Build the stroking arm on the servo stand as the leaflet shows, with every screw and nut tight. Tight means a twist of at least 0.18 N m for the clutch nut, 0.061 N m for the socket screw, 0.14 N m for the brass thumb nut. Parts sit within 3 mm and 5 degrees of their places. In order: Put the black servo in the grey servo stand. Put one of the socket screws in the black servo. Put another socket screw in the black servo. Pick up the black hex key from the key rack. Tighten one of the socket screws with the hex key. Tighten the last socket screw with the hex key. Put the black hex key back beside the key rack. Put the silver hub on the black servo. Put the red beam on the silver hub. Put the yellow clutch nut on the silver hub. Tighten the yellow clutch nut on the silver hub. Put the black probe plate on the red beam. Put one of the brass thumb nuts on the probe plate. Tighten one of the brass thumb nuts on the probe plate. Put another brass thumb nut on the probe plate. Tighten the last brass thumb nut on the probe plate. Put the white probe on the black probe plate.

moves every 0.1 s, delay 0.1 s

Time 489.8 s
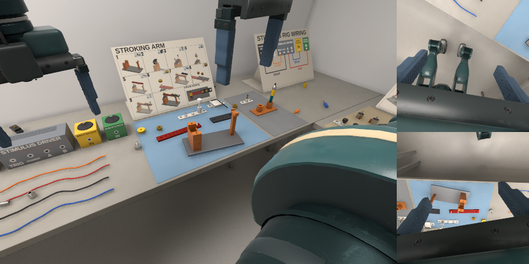C539 R522531328500600501426500433110e590493301 L445546309500600499574501567110e411503244 E457538

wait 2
R501500501500501501500
R504501502500502502500
R506502504499503503500
R508503505498504503500e509509499
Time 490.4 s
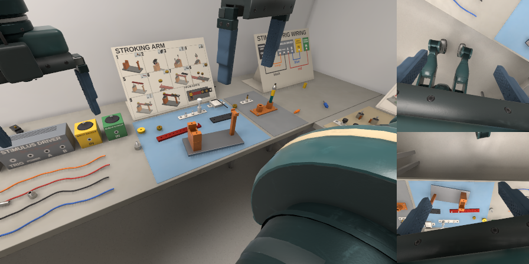C539 R523531328497600500425498434110e592496302 L445546309500600499574501567110e411503244 E457538

R510504507498505504500e511512498
R511505508498506505500e514516500
R512507508497506506500e515520501
R512510508497506507500
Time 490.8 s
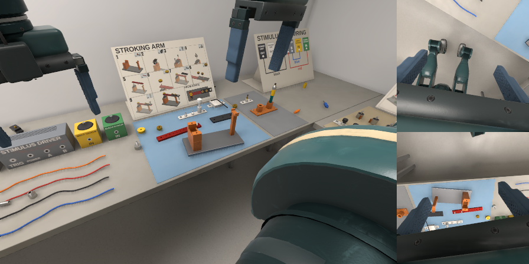C539 R528534332489599497420490441110e598502301 L445546309500600499574500567110e411503244 E457538

R512512509496506507500
R510514509495506507500
R507516509495505508500e512531508
R504519508495504508500e510534511
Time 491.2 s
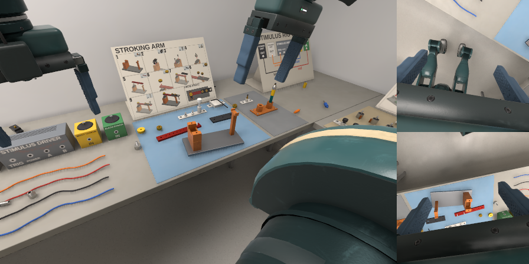C539 R532539335477597492417476449110e604514303 L445546309500600499574500567110e411503244 E457538

R500520507494503507500e507535514
R496521506493502506500e502532516
R491521506493500505500e498533520
R487521505494499504500e494531522
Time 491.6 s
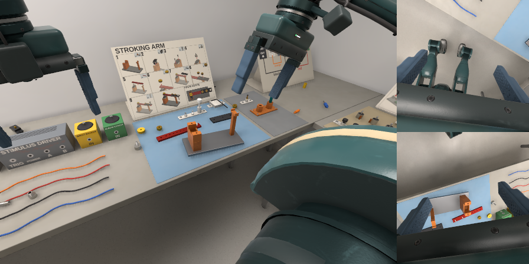C539 R531548338467593483419463455110e606529310 L445546309500600499574501567110e411503244 E457538

R482519503495497503500e490528524
R479517501496496502500e487525525
R476516500497495501500e484521526
R474514499499494499500e481514525
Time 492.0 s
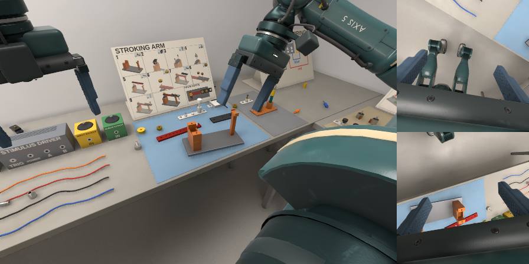C539 R524555339465591476422458454110e602538318 L445546309500600499574501567110e411503244 E457538

R474511498500493498500
R474509497501493497500
R475507497503494496500e476499522 Le500500501
R477505497504494494500e476493519
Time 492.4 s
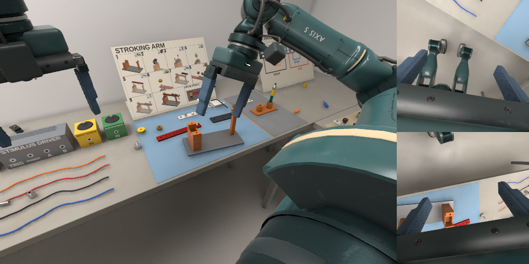C539 R512560338471592473426461445110e591543330 L445546309500600499574501567110e411503244 E457538

R477503497506494493500e475486518
R480503498507495493500e475485516
R485502499507496493500e479485512
R488500500508497493500e482482509
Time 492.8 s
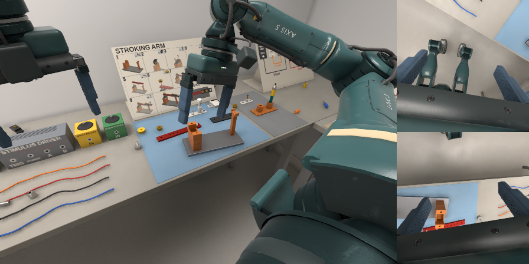C539 R503562338484597480427475437110e581537338 L445546309500600499574501567110e411503244 E457538

R490499501508498494500e484481506
R492499502508499494500e486482504
R494498502507499494500e487483503
R496497503507499495500e489485502
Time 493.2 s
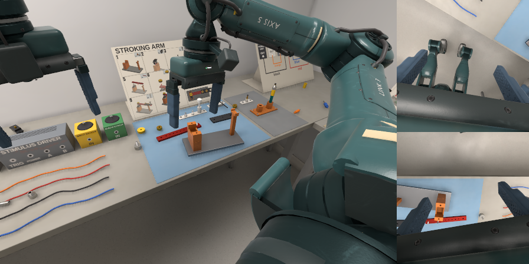C539 R499561338493599491427489433110e574529340 L445546309500600499574501567110e411503244 E457538

R497497503506500496500e492485500
R499498503505500496500
R499498502504500497500
R499499502503500498500e497492499
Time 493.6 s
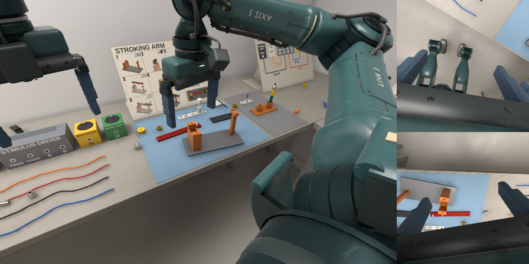C539 R498560339499600498426498432110e572524340 L445546309500600499574501567110e411503244 E457538

Re499494499
hold
hold
hold
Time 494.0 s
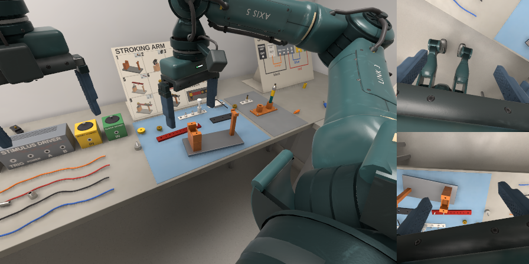C539 R498560340500600500426500432110e571523340 L445546309500600499574501567110e411503244 E457538

hold
B501500498
B506502491
B514504479
B523507464
B531509451
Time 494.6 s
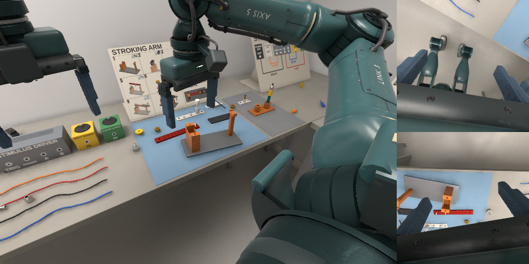C538 R498560340500600500426500432110e571523340 L444546309500600500574501567110e410503246 E457538

B537510441
B542511434
B546512428
B549512424
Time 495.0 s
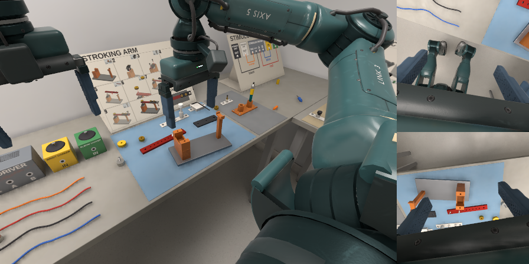C539 R498560340500600500426500432110e572523339 L445546309500600499574501567110e409503248 E457538

B549512423
B548512425
B544511431
B539510439
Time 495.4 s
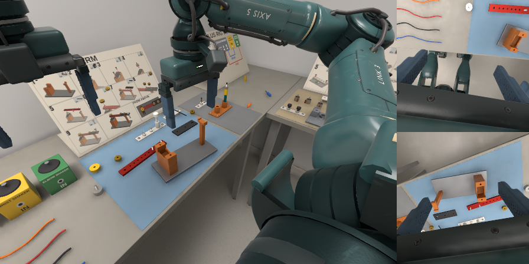C539 R498560340500600500426500432110e572523339 L445546309500600499574501567110e410503247 E457538

B532509448
B525507459
B517505472
B508502487
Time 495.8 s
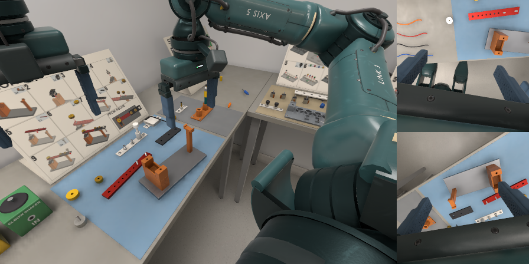C539 R498560340500600500426500432110e571523340 L445546309500600499574501567110e411503245 E457538

hold
hold
hold
hold
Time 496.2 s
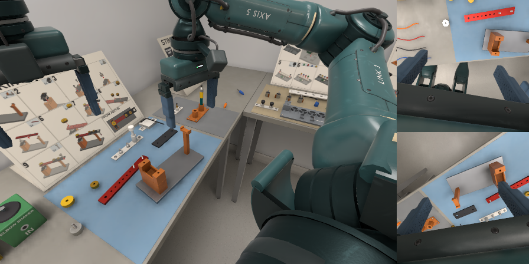C539 R498560340500600500426500432110e571523340 L445546309500600499574501567110e411503244 E457538

hold
hold
E504500
E524499
E555498
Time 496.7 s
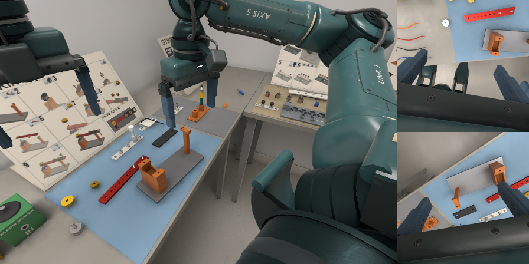C539 R499560340500600500426500433110e572523339 L445546309500600499575501567110e411503244 E458538

E588497
E610497
E613496
E596497
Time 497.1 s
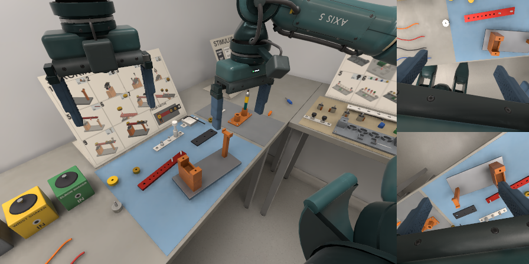C538 R538560333500600500407500463110e606523307 L477546324500600499593501536110e422503275 E478538

E563498
hold
hold
hold
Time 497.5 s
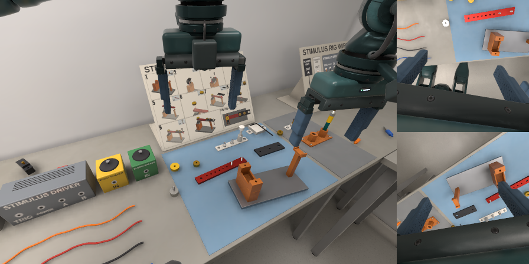C537 R564561320500600500401500489110e623523276 L502547327499600500599501510110e437503294 E494537

hold
hold
hold
R506503487500509500500 L480503504500496500460
R513507474500518500500 L460507508500493500460
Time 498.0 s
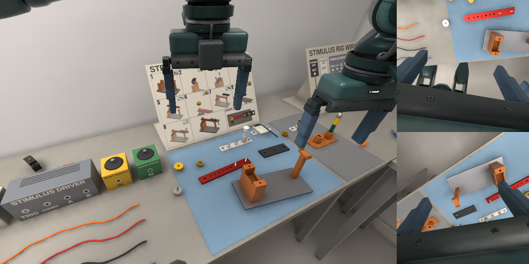C537 R566561317500600500400500495110e624524273 L501547327499600500599501511109e435504295 E494537

R515511468500521500500 L449508509500491500460
R515516468500521500500 L449508509500491500460e459505491
R516519470500521500500 L449509510500491500460e461505489
R514518474500520499500 L449509510500491500464e463507488
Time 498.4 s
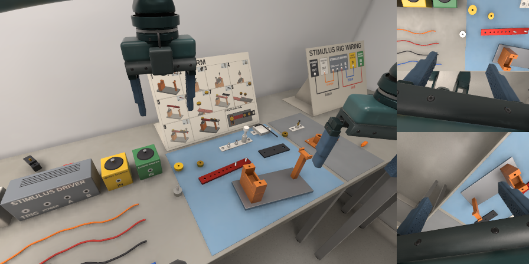C537 R573567303500600500404499527110e631534261 L479551331500600500597500524073e417506292 E494537

R507511484499512499500 L449509509500491500500e465509488
R502504495499504500500 L449510510500491501500e467510487
L448510510500491501500e470510486
R500500500500500500500 L449511510500491500500e472511486
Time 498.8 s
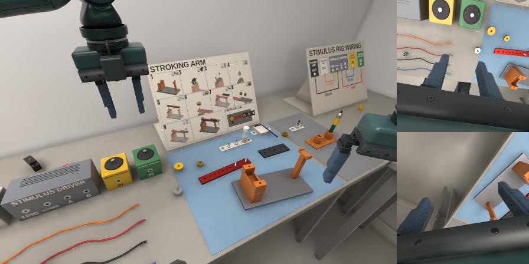C537 R575570299500600500407500537110e633538257 L458555335500600500593500536046e403511286 E494537

L450510509500491500500e474511485
L449511509500491500500e477511487
L449512510500491501500e479511486
L449513510500491501500e481511487
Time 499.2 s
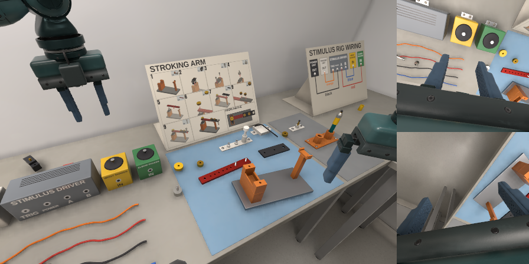C537 R575570299500600500407500537110e633537257 L436560339500600500587500549046e392515280 E494537

L450513510500491500500e483511488
L450514509500491500500
L451515509500491501500
L451516510500491501500
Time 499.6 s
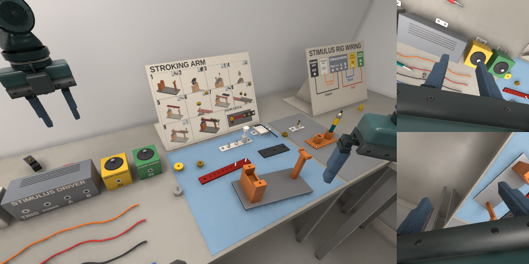C537 R575570299500600500407500537110e633537257 L415566343500600499580500560046e386521276 E494537

L451517510501491500500
L451519509501491500500e493509495
L452520509500491501500
L454522509500492501500
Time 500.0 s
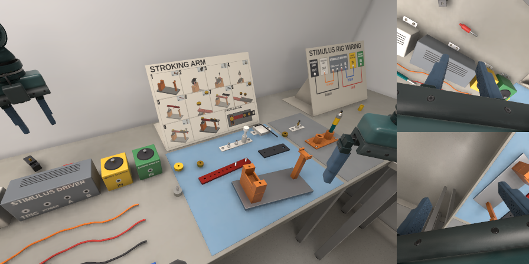C537 R575570299500600500407500537110e633537257 L394574347500600500571500570046e383525274 E494537

L455526509500492500500
L456529508501491500500
L462534507501491500500
L469538506500491501500
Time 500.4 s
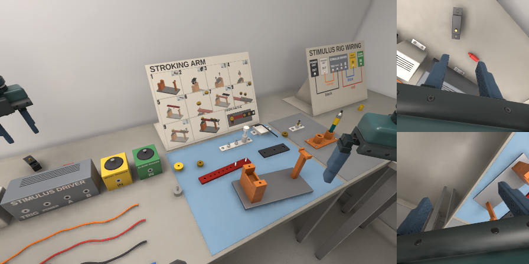C537 R575570299500600500407500537110e633537257 L376586351501600500562500579046e383532276 E494537

L480539504500493501500e503514507
L490535503501494501500
L497520501
L500507500500499500500
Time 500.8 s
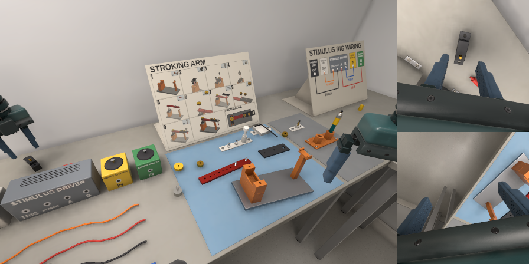C537 R575570299500600500407500537110e633537257 L370600352500600500555500584046e383537278 E494537

hold
hold
L497511500
L494522500
